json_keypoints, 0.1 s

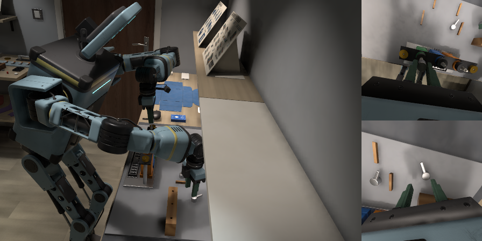R 613 -184 62, -1 0 -100, 60 -80 -1, 46. L 373 38 222, 14 3 -99, 20 -98 0, 23. Base. Camera 692 -1065 831, -15 87 -47, 97 21 8
{"right": {"points": [613.7, -183.9, 181.6, 592.7, -157.3, 61.9, 632.5, -210.1, 61.4]}, "left": {"points": [356.0, 34.5, 340.9, 376.8, 16.6, 222.1, 368.4, 58.7, 222.1]}, "base": [0.0, 0.0, 0.000]}

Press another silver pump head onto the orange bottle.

{"right": {"points": [626.8, -190.4, 177.4, 604.4, -166.2, 57.4, 648.8, -215.2, 57.4]}, "left": {"points": [355.8, 34.8, 340.9, 374.2, 28.1, 222.1, 370.3, 47.7, 222.1]}, "base": [-0.2, -0.2, 0.000]}
